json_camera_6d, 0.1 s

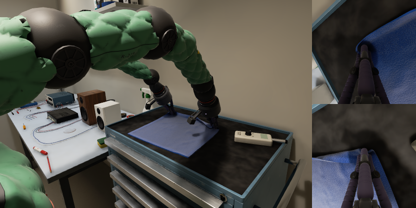R 255 90 824, 37 69 62, 81 8 -58, 7. L 86 41 1017, 45 67 59, 63 23 -74, 5. Camera 1331, -7 -95 -29
{"right": {"position": [0.255, 0.090, 0.824], "rotation": [0.456, -0.717, 0.527, 0.808, 0.085, -0.584], "gripper": 0.007}, "left": {"position": [0.086, 0.041, 1.017], "rotation": [0.635, -0.702, 0.321, 0.630, 0.231, -0.741], "gripper": 0.005}}

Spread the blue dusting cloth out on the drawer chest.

{"right": {"position": [0.263, 0.087, 0.829], "rotation": [0.748, -0.623, 0.231, 0.542, 0.372, -0.753], "gripper": 0.006}, "left": {"position": [0.088, 0.041, 1.018], "rotation": [0.635, -0.703, 0.321, 0.630, 0.231, -0.741], "gripper": 0.000}}
